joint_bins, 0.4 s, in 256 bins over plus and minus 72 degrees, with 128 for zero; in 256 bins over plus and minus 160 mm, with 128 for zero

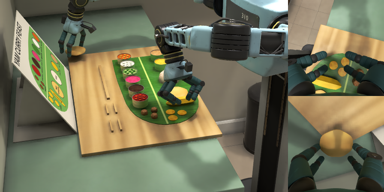R joints 99 59 -103 68 85 -78 -36, 579 -484 54, 18 -17 -97, 70 72 0, 75, tips 19 -44 131, 19 47 131, -19 39 132, -19 -40 132. L joints 109 18 -108 110 104 -100 -87, 365 103 66, -3 47 -88, 100 9 1, 36, tips 18 26 111, 19 -26 111, -19 -26 111, -19 26 111. Torso joints 660. Base. Camera 910 1238 843, -29 -81 -51, -93 36 -3

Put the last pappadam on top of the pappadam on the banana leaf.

133 144 131 179 125 125 123 138 128 128 128 128 128 128 128 128 128 128 128 128 134 168 136 132 128 142 96 158 128 136 137 128 122 136 128 122 136 128 134 136 128 128 128 128
